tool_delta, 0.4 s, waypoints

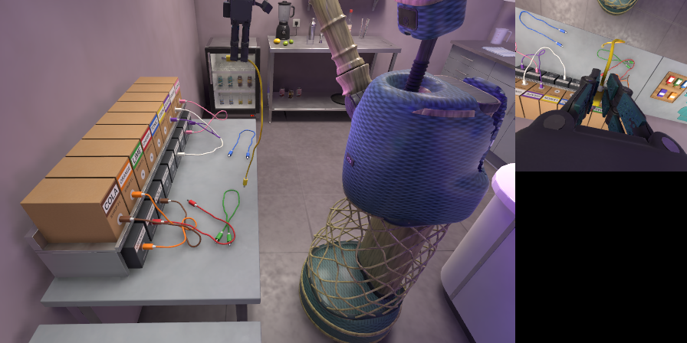R -53 222 861, -9 100 0, 1 0 -100, 15. Base. Camera 1637, 0 61 79, 100 -1 0

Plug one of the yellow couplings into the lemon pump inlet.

R498501501500500500486 B500500500
